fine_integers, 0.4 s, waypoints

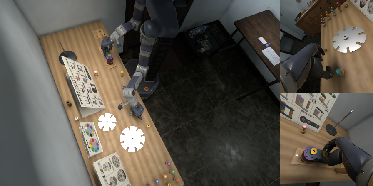R 367 98 139, 0 1 -100, 99 12 0, 16, tips 15 30 124, 24 61 126, 6 61 125, -10 43 56, -22 42 51. L 153 651 111, 0 0 -100, 64 -77 0, 28, tips 16 -17 107, 16 -77 108, 6 -43 74, -10 -40 66, -21 -39 59. Base. Camera 304 948 1393, -14 -34 -93, -99 6 13
36695,9830,13880,-20828,-23448,-136,1590,1467,3017,12448,2448,6147,12599,570,6066,12498,-1020,4288,5582,-2191,4183,5096,15277,65096,11059,-29472,-10745,15,2847,1593,-1673,10701,1595,-7713,10783,650,-4329,7372,-979,-3988,6579,-2099,-3926,5946,0,0,0

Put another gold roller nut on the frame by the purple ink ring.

36695,9830,13680,-26357,-17051,-17,225,1780,4419,12045,2222,5067,12248,605,5777,12410,-1030,4298,5555,-2126,4099,5124,15208,65027,11152,-29556,-10543,-40,2840,1589,-1681,10702,1587,-7711,10696,651,-4330,7383,-984,-3986,6568,-2089,-3854,5994,-12,30,1
